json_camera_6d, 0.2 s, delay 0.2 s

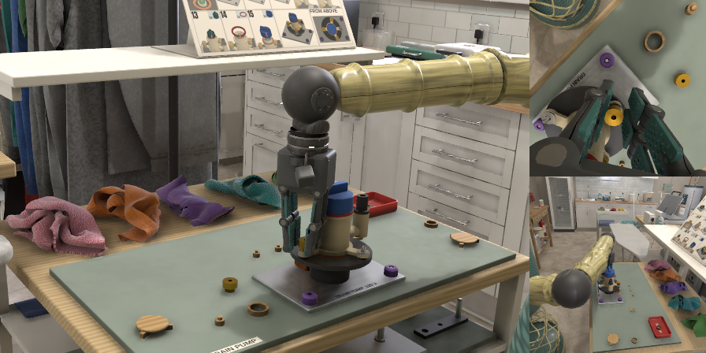R 60 99 1124, -4 96 29, -93 -14 35, 22. Camera 533, 3 -95 -30
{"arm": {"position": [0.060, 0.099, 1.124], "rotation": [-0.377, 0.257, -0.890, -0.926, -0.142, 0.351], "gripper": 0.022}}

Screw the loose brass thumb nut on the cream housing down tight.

{"arm": {"position": [0.054, 0.097, 1.129], "rotation": [-0.730, 0.178, -0.660, -0.682, -0.238, 0.691], "gripper": 0.015}}
